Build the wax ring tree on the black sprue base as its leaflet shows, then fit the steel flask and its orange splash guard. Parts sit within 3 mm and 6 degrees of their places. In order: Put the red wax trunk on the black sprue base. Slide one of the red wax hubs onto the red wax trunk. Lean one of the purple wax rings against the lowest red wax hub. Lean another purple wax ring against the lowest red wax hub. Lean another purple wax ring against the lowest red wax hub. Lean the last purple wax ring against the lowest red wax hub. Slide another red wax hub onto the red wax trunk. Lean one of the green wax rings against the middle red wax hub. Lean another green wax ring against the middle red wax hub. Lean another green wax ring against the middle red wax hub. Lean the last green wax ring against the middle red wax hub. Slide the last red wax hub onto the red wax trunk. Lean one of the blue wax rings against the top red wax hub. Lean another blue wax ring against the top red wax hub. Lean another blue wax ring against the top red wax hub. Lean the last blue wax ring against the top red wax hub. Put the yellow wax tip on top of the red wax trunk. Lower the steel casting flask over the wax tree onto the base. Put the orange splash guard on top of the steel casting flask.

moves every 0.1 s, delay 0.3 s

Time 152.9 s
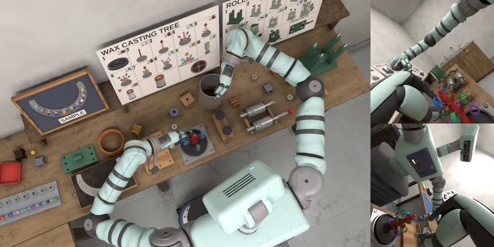C573 R526774359462587468482459411018t513519604i513561606m505537562e601748349 L496796320551584518430553452008t513475605i513445605m505463560e421796244

L504505500502499496500
L503504500503499495500
L502502499503499495500
hold
L500499499
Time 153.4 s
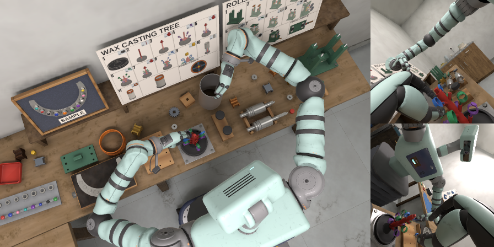C573 R526774359462587468482459411018t513519604i513561606m505537562e601748349 L497799321553582520432556453008t513475605i513445605m505463560e423801243

hold
hold
Lt500499499
Lt500499500i500501500
Lt500501500i500499500
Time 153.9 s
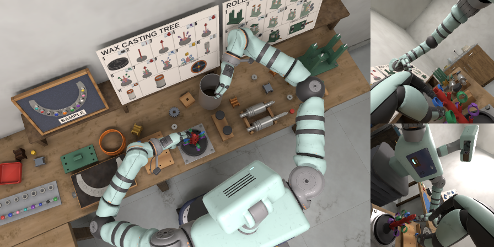C573 R526774359461587468482459411018t513519604i513561606m505537562e601748349 L497799321556580522434559454008t513475605i513445605m505463560e424802242

Lt500501500i500498500
Lt500502500i500498500
Lt500503500i500497500
Lt500505500i500495500m500500501
Li500497500m500500502
